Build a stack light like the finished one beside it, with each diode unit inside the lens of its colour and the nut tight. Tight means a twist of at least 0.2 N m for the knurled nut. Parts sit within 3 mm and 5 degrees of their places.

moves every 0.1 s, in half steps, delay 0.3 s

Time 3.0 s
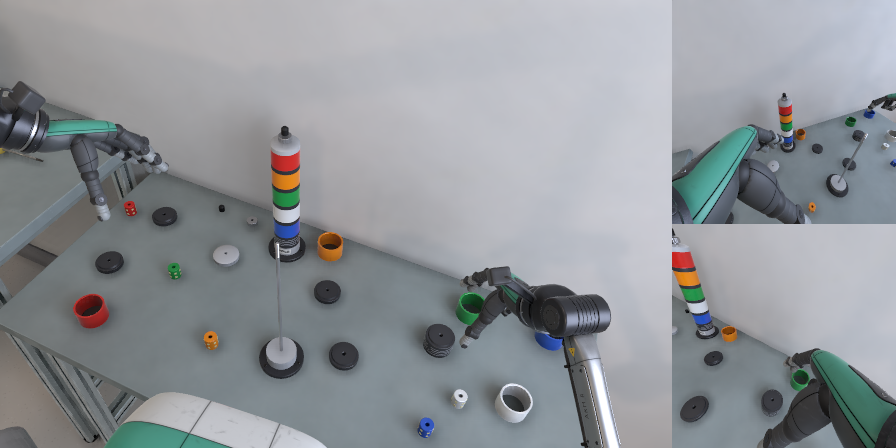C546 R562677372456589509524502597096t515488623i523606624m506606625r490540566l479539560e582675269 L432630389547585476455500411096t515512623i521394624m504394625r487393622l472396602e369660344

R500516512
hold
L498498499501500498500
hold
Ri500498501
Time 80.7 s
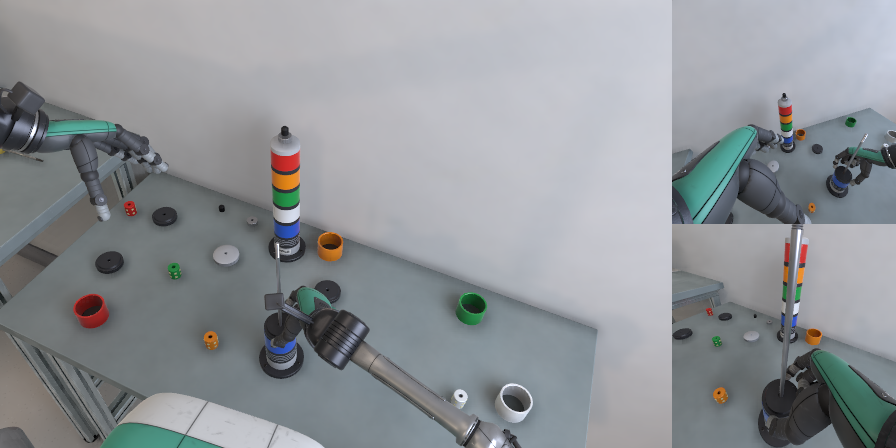C546 R485695375448584510520501598034t514514624i516580625m506545563r490543556l478541551e568661288 L432630389547585477455501411096t515512623i521394624m504394625r487393622l472396602e368660343

Rt500498500i500503500
Rt500495500i500505500m500500502r500499501l500499501
Rt500490500i500510500m500499505r500498504l501497503
Rt500490500i500510500m500500506l501498505
Rt501493500m500500506r500499507
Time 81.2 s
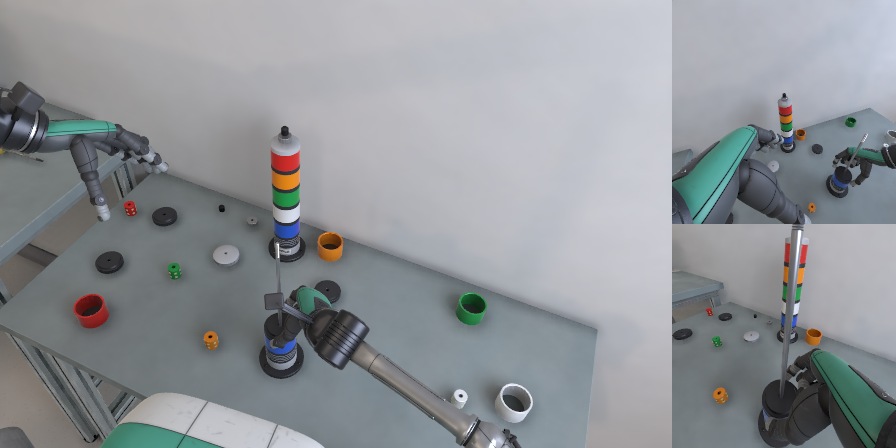C546 R485695375448584510520501598038t514511624i515582625m506545563r490543556l478541551e568661288 L432630389547585477455500411096t515512623i521394624m504394625r487393622l472396602e368660343

Rm500500506
Rr500500504l500501503
Rr500500502
Rr500500502l500500503
Rm500500501
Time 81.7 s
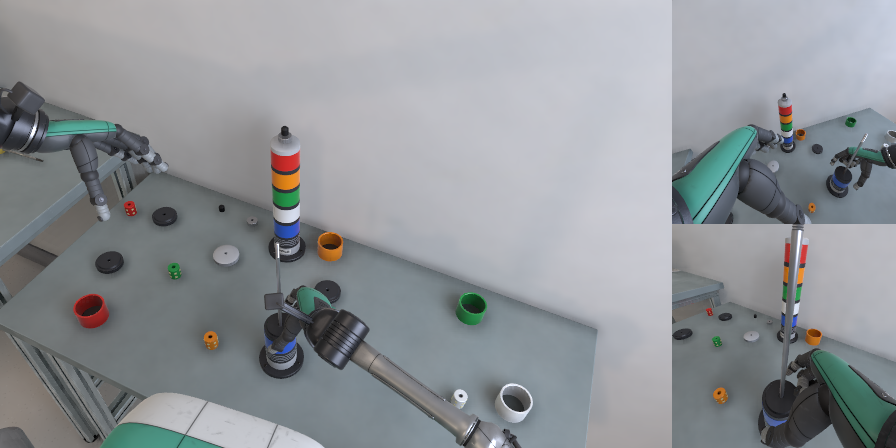C546 R485695375448584510520501598054t515500624i515594625m506544571r490540563l479539556e568661288 L432630389547585477455500411096t515512623i521394624m504394625r487393622l472396602e368660343

hold
hold
R514498497
R532494493
R548492489
R558490486
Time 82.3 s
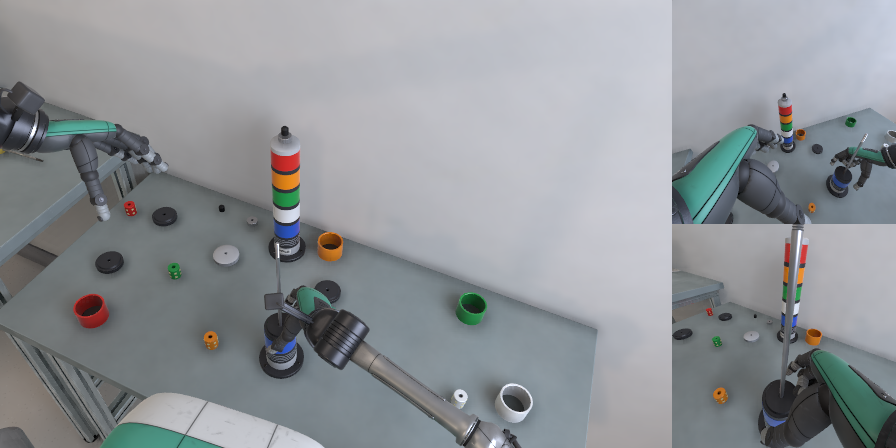C546 R485695375448584510520501598054t515500624i515594625m506544574r490540566l479539559e568661288 L432630389547585477455500411096t515512623i521394624m504394625r487393622l472396602e368660343

R570492481500506500500e533502452
R581496478500512500500
R587502475500518500500
R590512475498524499500
R590514475498526499500
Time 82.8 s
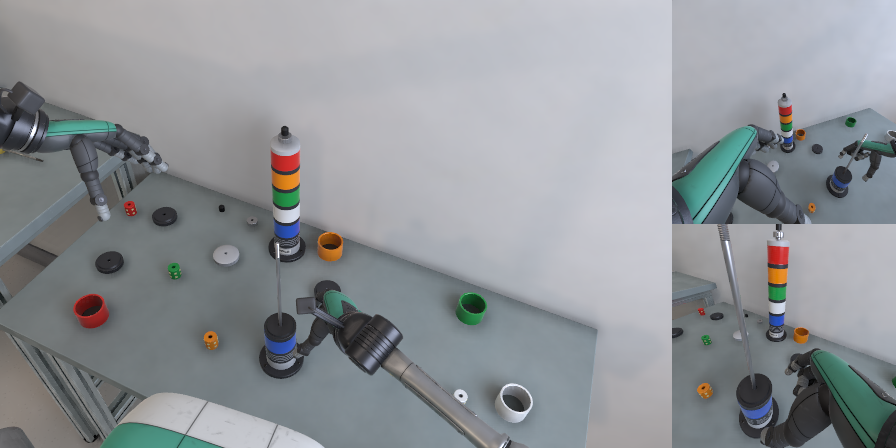C546 R498693372448584511522500598054t515500624i515594625m506544574r490540566l479539559e575663279 L432630389547585477455500411096t515512623i521394624m504394625r487393622l472396602e368659343

R587512475498528499500
R586510473498528499500
R586508473499526497500e517506440
R586510473499526497500 Le505504503
R588510474498526499500e512512444
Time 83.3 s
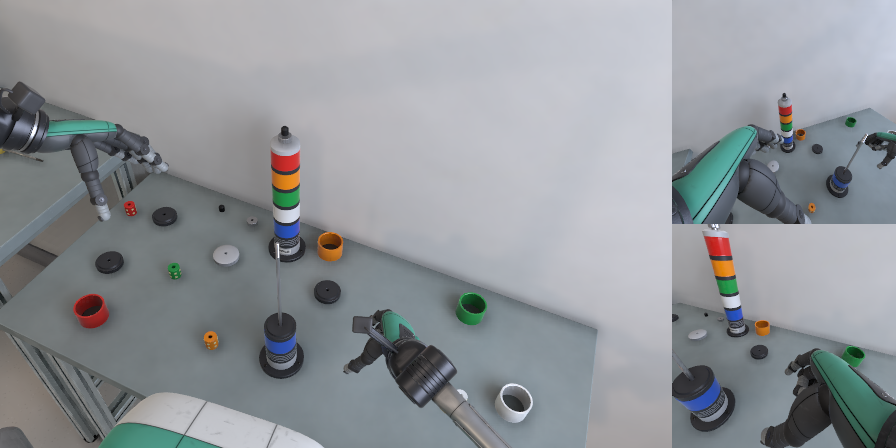C546 R521695366451585522542501591054t515500624i515594625m506544574r490540566l479539559e583666263 L432630389547585477455500411096t515512623i521394624m504394625r487393622l472396602e368659343

R590514475498528499500 Le504506505
R587502475501526498500
R578512475498524499500
R570510481498522499500
R559510484498518499500
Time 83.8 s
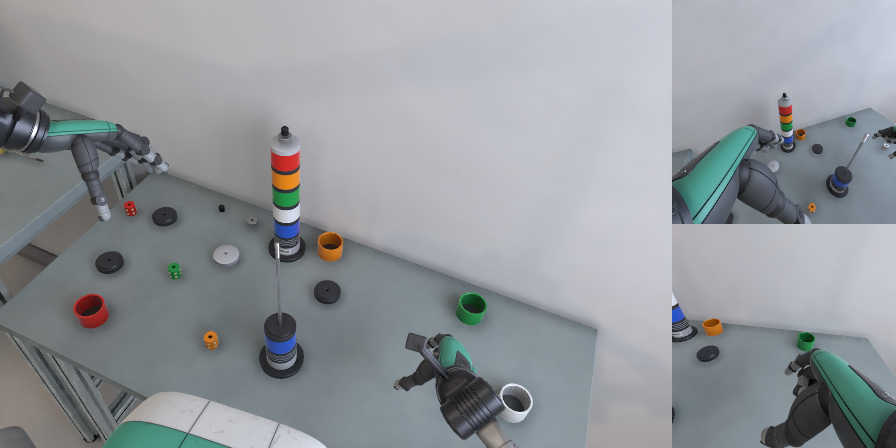C546 R545698359459585533563500578054t515500624i515594625m506544574r490540566l479539559e586669247 L432629389547585477455501411096t515512623i521394624m504394625r487393622l472396602e368659343

R549508485500514500500
R535502488501510498500
R523500493500508500500
R511500497
R504500500500502500500
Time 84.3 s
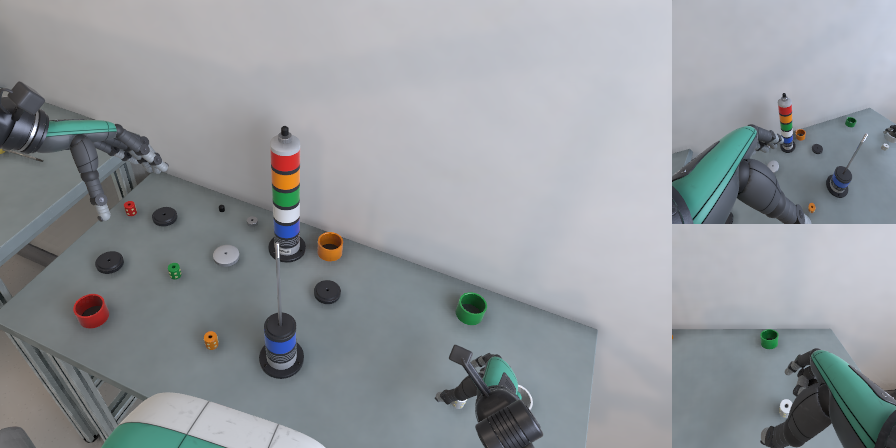C546 R562701353466585539576501565054t515500624i515594625m506544574r490540566l479539559e587673238 L432630389547585477455500411096t515512623i521394624m504394625r487393622l472396602e368660344

hold
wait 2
Rt500499500i501502500m500499504
Rt500495500i504506500m499503521
Rt500491500i506510500m498525542
Rt500490499i507509499m500549543
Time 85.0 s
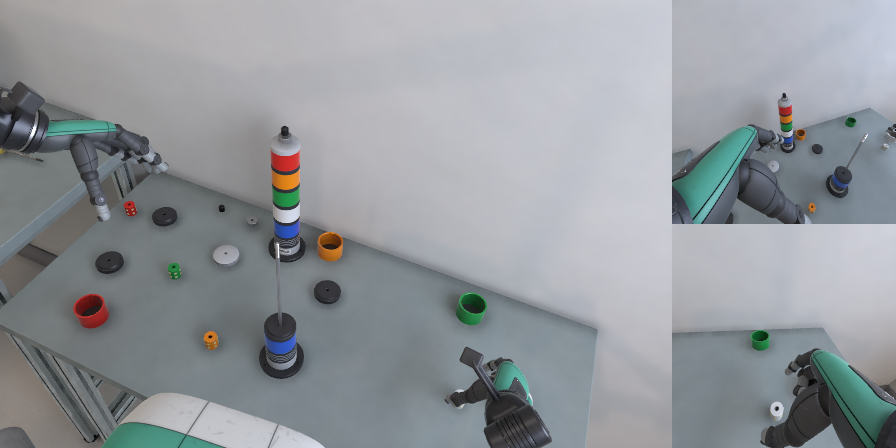C546 R565701353467585541578501562054t515500624i515594625m506544574r490540566l479539559e587674236 L432630389547585477455501411096t515512623i521394624m504394625r487393622l472396602e368660344

Rm501557527
Rm502535507
Ri501501500m501518500
hold
hold
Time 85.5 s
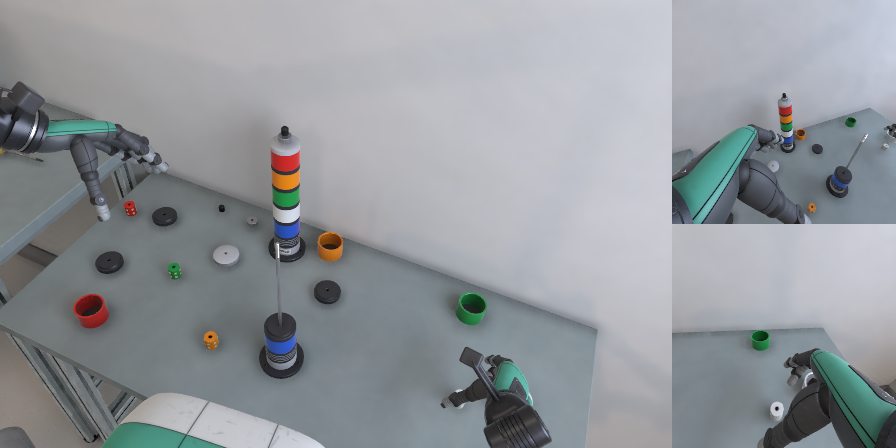C546 R565701353467585541578501562087t515489623i522605624m505578622r490540566l479539559e587674236 L432630389547585477455501411096t515512623i521394624m504394625r487393622l472396602e368660344

hold
R500502500t500510501i500495501m500493500
R500506500t500515501i500489501m500488500
R499508502t500515500i500488500m500488500
R498508503t500512500m500488500
R500510504t500513500i501492499m500488500
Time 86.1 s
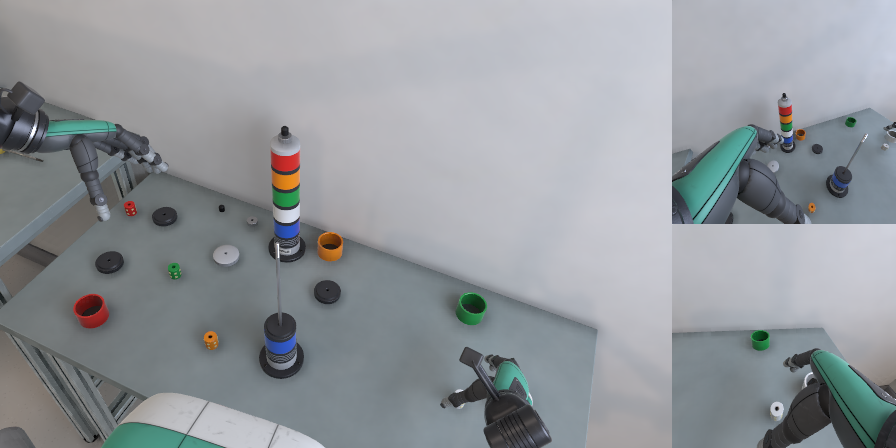C546 R565701353467585541578500562096t515490624i523604625m506604625r490540566l479539559e587674236 L432630389547585477455501411096t515512623i521394624m504394625r487393622l472396602e368660344

R501512503t500514500i501488500m500488500
R499514502t500511500i500487500m500488500
R499516502t500503500i500488500m500490500
R498520499t500502500i500495500m500495500
R499522497t500502500i500496500m500497500
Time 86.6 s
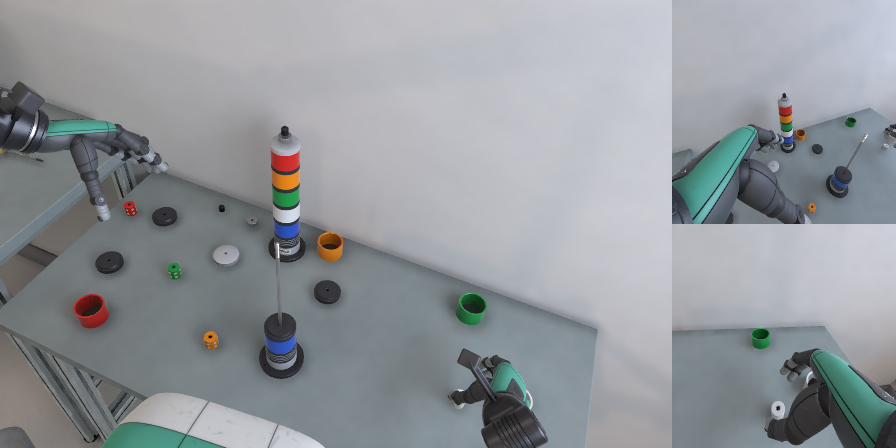C546 R565704354467585540578501562056t515514624i524586625m506584625r490540566l479539559e587674237 L432630389547585477455501411096t515512623i521394624m504394625r487393622l472396602e368660344

R501524498t500503500i500499500r500500499
R501524498t499500500i500499500r501500500e501498498
R501524498t500502500i500499500m500498500 Le500500500
R500522500t500508499i499496500m500496499r500500498l500500498e500504500
R498516499t500501500i500499500m500501500r499500500l500500501
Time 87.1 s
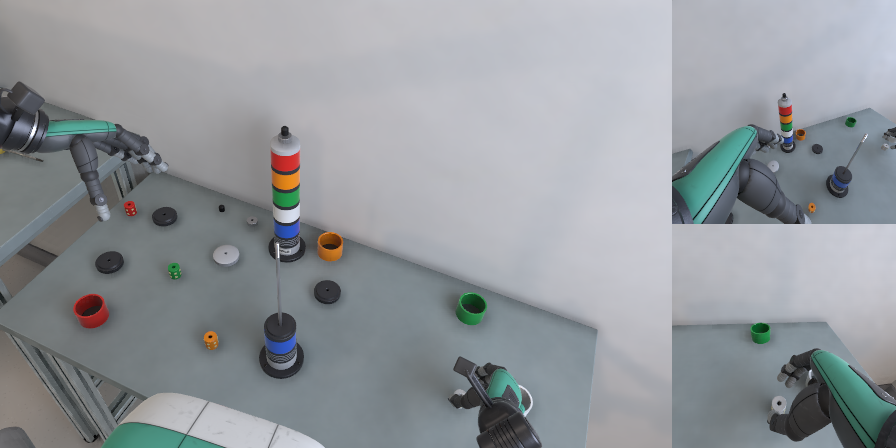C546 R565709354467585541578500562040t515519624i524575625m506574625r490540566l479539559e587676237 L432630389547585477455501411096t515512623i521394624m504394625r487393622l472396602e368660344

R499524497t500498500m500502500l500500501
R502512501r500500501
R500510500
hold
hold
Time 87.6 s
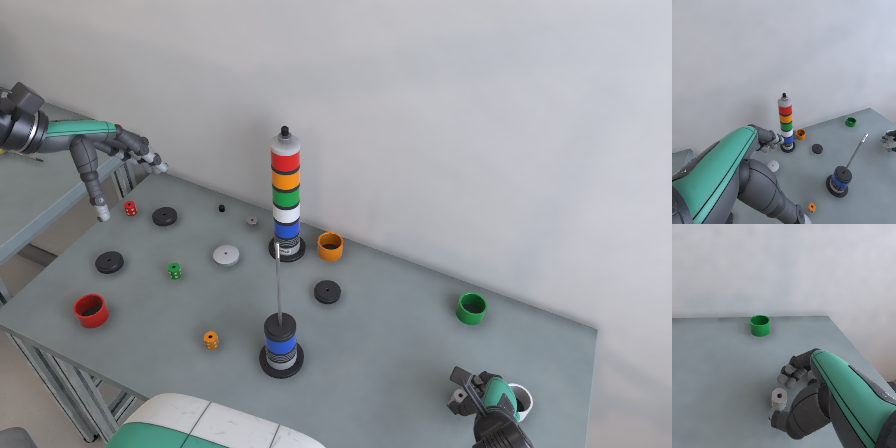C546 R565715353467585540578501562034t515523624i523572625m506572625r490540565l478539559e587676236 L432630389547585477455500411096t515512623i521394624m504394625r487393622l472396602e369660344

hold
Rt500505500i500496500m500496500
hold
Ri500496500m500496500
Rt500504500i500496500m500496500
Ri500496500m500496500
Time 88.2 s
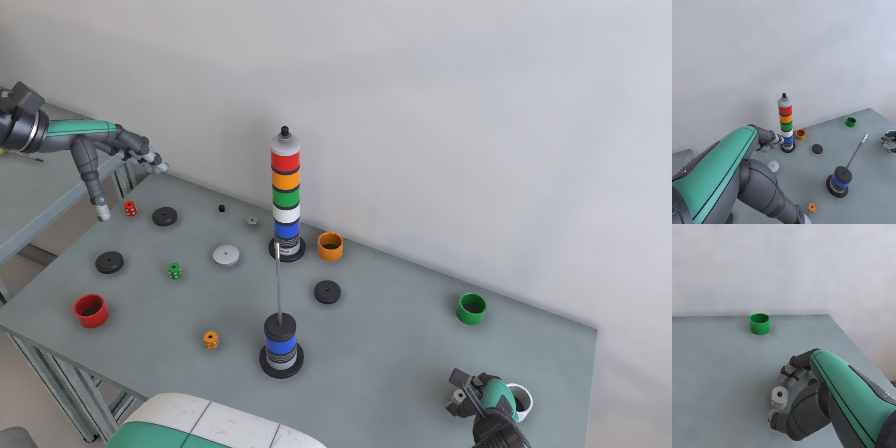C546 R565717354467585541578501562034t515523624i524571625m506572625r490540566l478539560e587677236 L432630389547585477455500411096t515512623i521394624m504394625r487393622l472396602e369660344

Rt500503500i500496500m500496500
Rt500503500i500496500m500496500
Rt500503500i500496500m500496500
Rt500504500i500495500m500496500
Rt500499500i499500500m500495500
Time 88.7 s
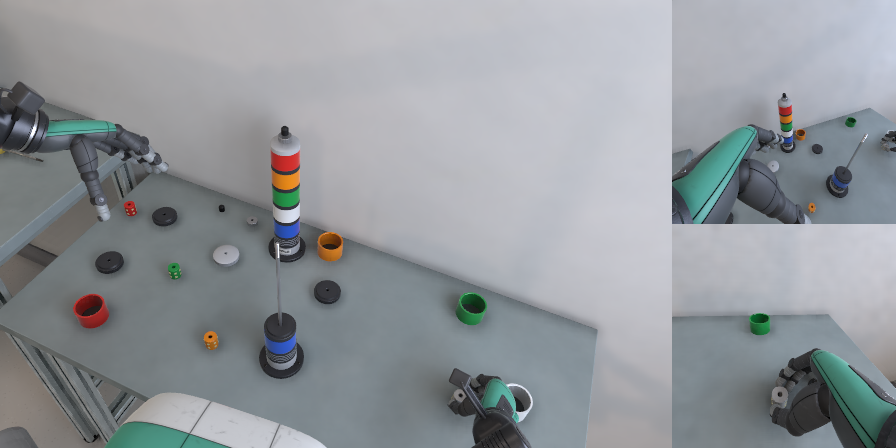C546 R565717354467585541578501562023t515528624i524565625m506566625r490540566l478539560e587677236 L432630389547585477455501411096t515512623i521394624m504394625r487393622l472396602e369660344

Rt500504499i499499499m500499499
Rt501509498i499497499m500498499r500500498l501500498
Rt501513496i500495498m500498498r500500497
Rt501511497m500496498l501500497
Rt500511497i499493498m500495498r500500497
R500494500r500500497l501500498
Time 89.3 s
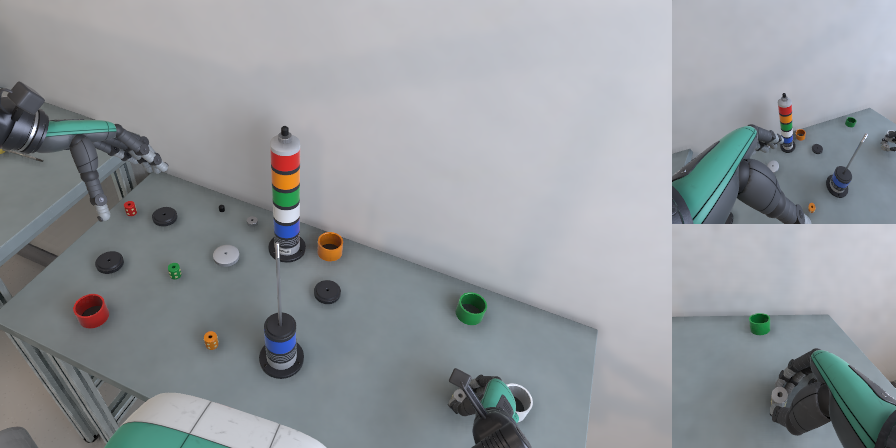C546 R565717354467585541578501562019t515529624i523563625m506563625r490540566l479539559e587677236 L432630389547585477455501411096t515512623i521394624m504394625r487393622l472396602e369660344

R500486500r500500497l500500498
R500470500
R498452499r500500497l500500498
R496432500
R491418499t501511497r500501497l500501498
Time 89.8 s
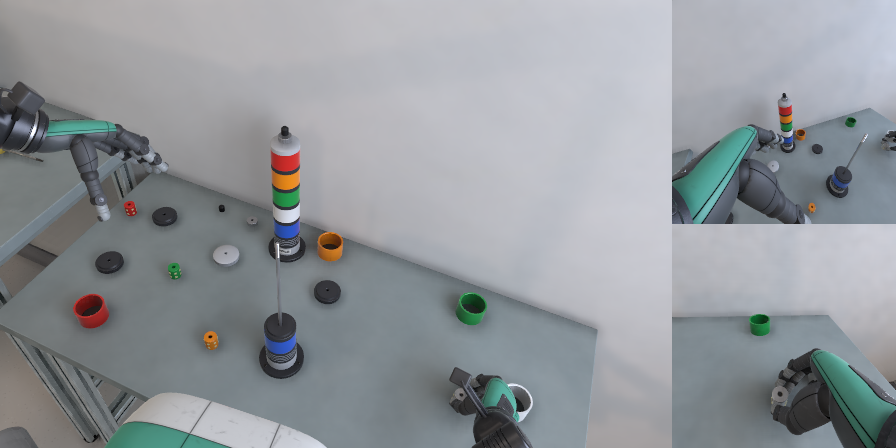C546 R565715354467585541578501562018t515530624i524563625m506563625r490540561l479539555e587676236 L432630389547585477455500411096t515512623i521394624m504394625r487393622l472396602e369660344

R482414503498496499500
R468420507498488499500
R455426513500484500500r499501499l500501499
R444428515502480501500e492466533
R438430519500478500500
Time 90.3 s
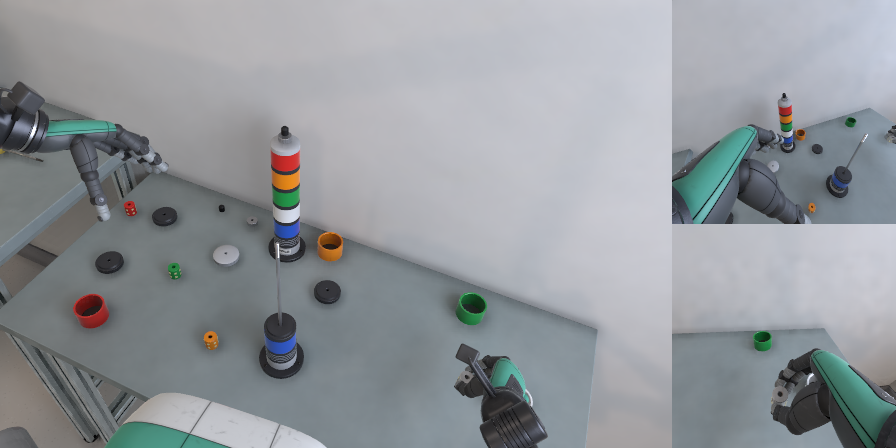C546 R564700354467585541578500562018t515530624i524563625m506563625r490541558l479540553e587672238 L432630389547585477455501411096t515512623i521394624m504394625r487393622l472396602e369660344

R438430519500478500500t502511497r500502499l500501499
R438432519500480500500
R438432519502480501500
R436432518502478501500
R435434515500478500500
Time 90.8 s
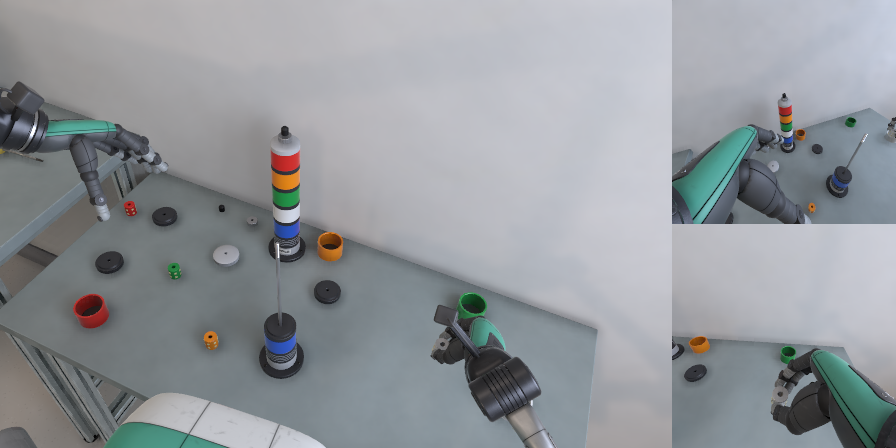C546 R549679358461586533566501576018t515530624i524563625m506563625r490542556l478542551e585664248 L432630389547585477455501411096t515512623i521394624m504394625r487393622l472396602e369660344

R437434516500480500500e474462543
R438432519502480501500
R438430519502480501500
R438434519500478500500
R437434520500478500500
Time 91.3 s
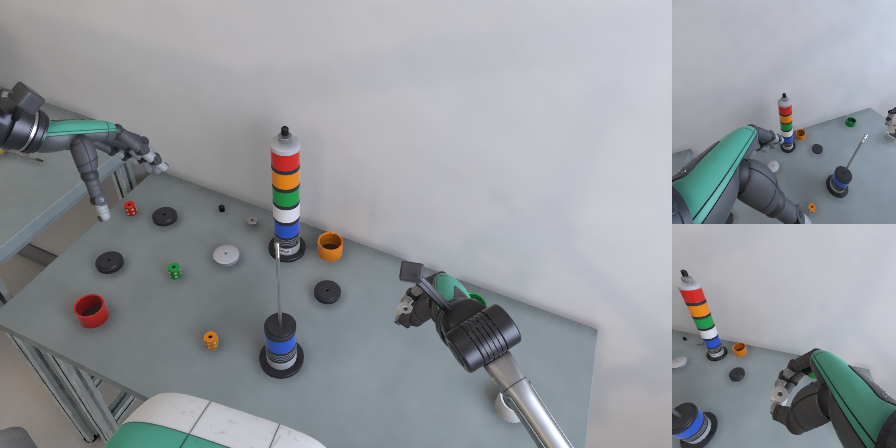C546 R532662363455586525550501586017t516530624i524563625m506563625r490543556l478542551e580655260 L432630389547585477455501411096t515512623i521394624m504394625r487393622l472396602e369660344

R438434519502480501500
R437434516502480501500
R435436515502480501500
R428444515500484500500e442464538
R422458517500490500500
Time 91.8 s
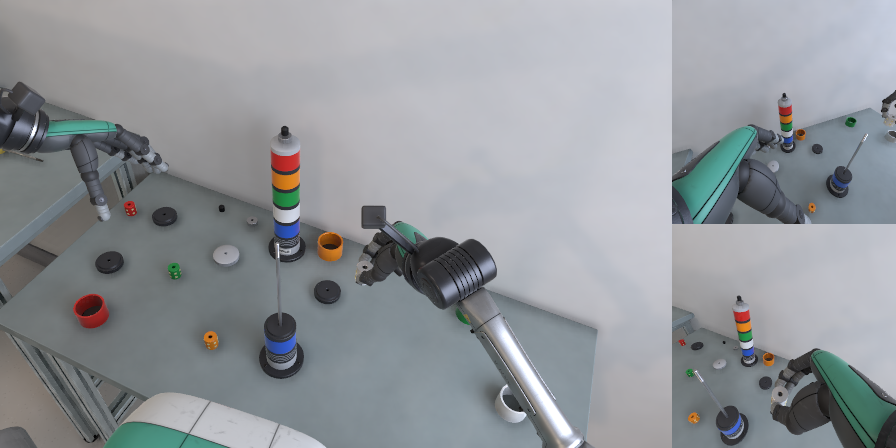C546 R515644368451586516533501595017t516530624i524562625m506563625r490543556l478542551e570646273 L432630389547585477455500411096t515512623i521394624m504394625r487393622l472396602e369660344

R421474515502494501500
R425488513502498501500
R436496510
R451504508
R471512506
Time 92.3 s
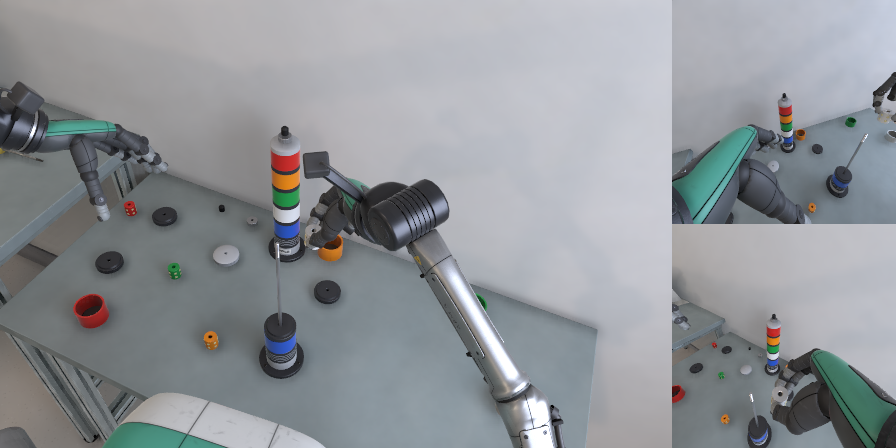C546 R496632372449586510520501598017t516530624i524562625m506562625r490543556l478542551e556638284 L432630389547585477455501411096t515512623i521394624m504394625r487393622l472396602e369660344

R489518503
R499518502
hold
hold
hold
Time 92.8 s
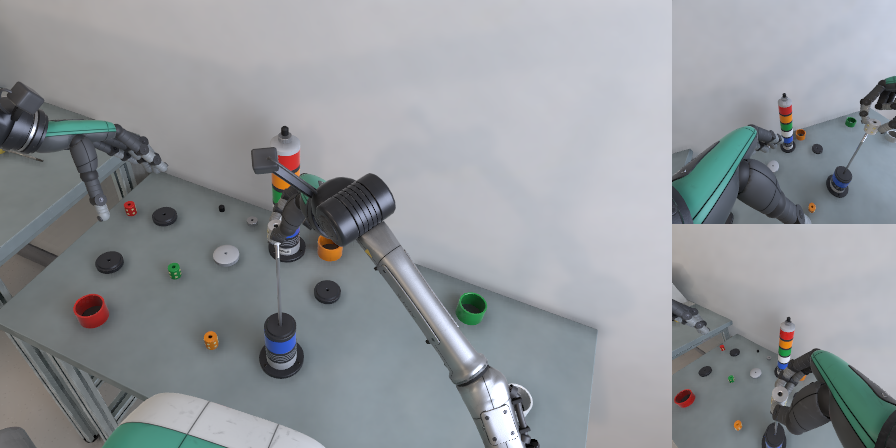C546 R485634375449586510520500598017t516530624i524562625m506562625r490543556l478542551e550637288 L432630389547585477455501411096t515512623i521394624m504394625r487393622l472396602e369660344

R500498500
R501500503
R502504501
R502506501
R500506500
R500508500
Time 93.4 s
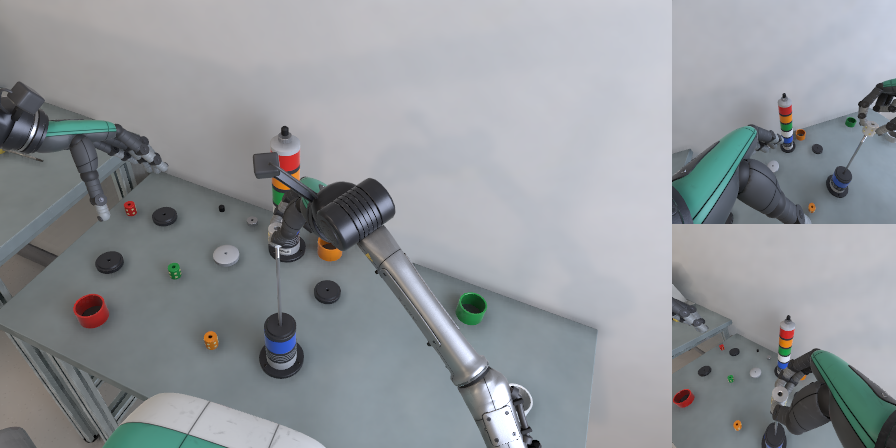C546 R485635375449585510520500598017t516530624i524562625m506562625r490543556l478542551e551638288 L432630389547585477455501411096t515512623i521394624m504394625r487393622l472396602e369660344

R500508500
R500506500
hold
hold
hold
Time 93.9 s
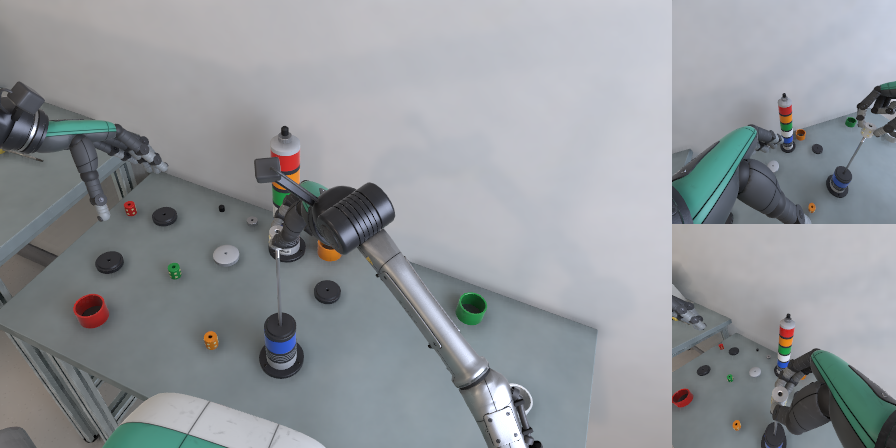C546 R486637375449585510520500598017t516530624i524562625m506562625r490543556l478542551e552639288 L432630389547585477455501411096t515512623i521394624m504394625r487393622l472396602e369660344

R498506499
R498514499
R500524500
R501530498
R501540498
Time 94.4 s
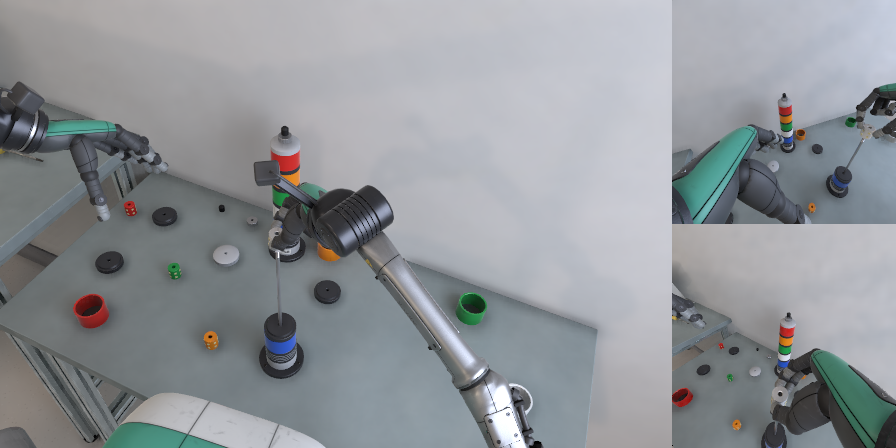C546 R485638375449585510520500598017t516530624i524562625m506562625r490543556l478542551e552639288 L432630389547585477455501411096t515512623i521394624m504394625r487393622l472396602e369660344

R500548500e519512495
R500552500t500511497
R501550498
R501554498
R499552497
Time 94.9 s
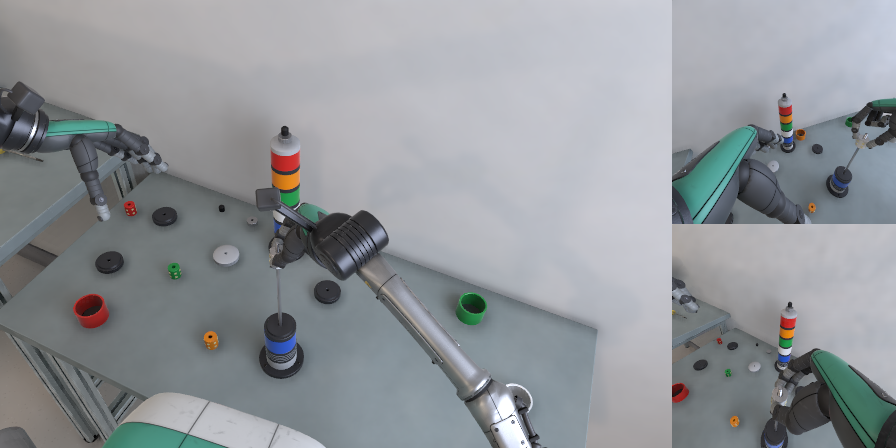C546 R485648375449585510520500598017t516530624i524562625m506562625r490543556l478542551e556642287 L432630389547585477455500411096t515512623i521394624m504394625r487393622l472396602e369660344

R499550497
R501550498
R501552498
R500552500
R501550498e511512497
